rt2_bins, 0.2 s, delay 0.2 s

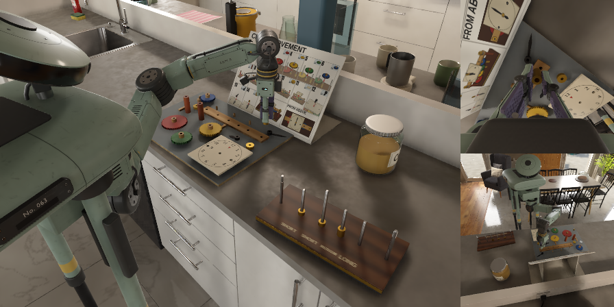R 761 -153 99, 0 1 -100, -95 -32 -1, 15. Base. Camera -159 -618 719, 66 45 -60, 53 -85 -5

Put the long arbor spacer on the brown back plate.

0 101 93 137 128 128 152 239 128 128 128
